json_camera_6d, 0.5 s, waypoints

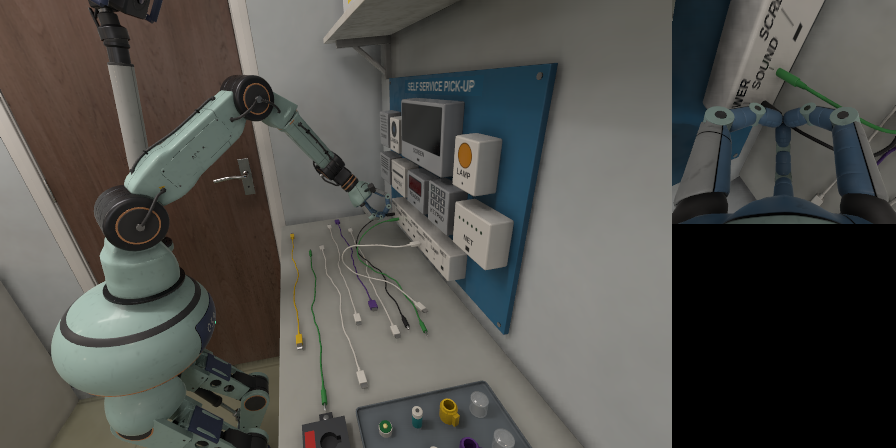R 168 -29 1055, 74 65 18, -67 70 24, 5, tips 0 -11 131, 8 4 132, -10 5 132. Base. Camera 539, -9 -90 -42
{"arm": {"position": [0.168, -0.029, 1.055], "rotation": [-0.028, 0.293, -0.956, -0.671, 0.703, 0.235], "gripper": 0.005, "thumb": [0.000, -0.011, 0.131], "index": [0.008, 0.004, 0.132], "middle": [-0.010, 0.005, 0.132]}, "base": [0.000, 0.000, 0.000]}

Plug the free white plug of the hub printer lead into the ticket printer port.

{"arm": {"position": [0.128, -0.052, 1.038], "rotation": [-0.029, 0.294, -0.955, -0.670, 0.704, 0.236], "gripper": 0.015, "thumb": [0.000, -0.015, 0.132], "index": [0.014, 0.009, 0.133], "middle": [-0.014, 0.008, 0.133]}, "base": [0.000, 0.000, 0.000]}
